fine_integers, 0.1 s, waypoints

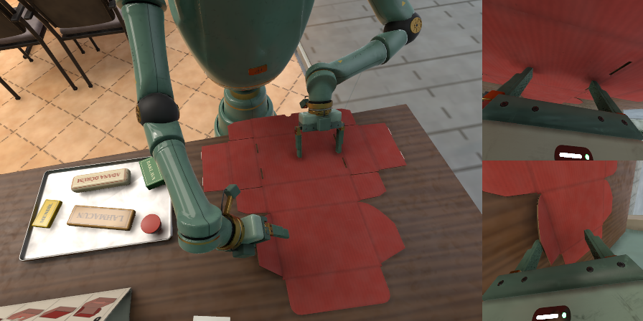R 609 -143 877, 13 61 -78, 15 77 62, 81. L 402 107 818, 58 -12 -80, 21 98 0, 110. Base. Camera 729 -217 1482, -49 12 -86, 31 95 -5
60919,-14298,87656,2846,28891,10068,8092,40188,10698,81819,2640,24907,-870,10991,0,0,0

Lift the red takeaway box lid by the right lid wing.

61068,-15107,86938,2863,28521,10971,7040,40177,10632,80597,2811,25195,-909,11000,0,-1,-1
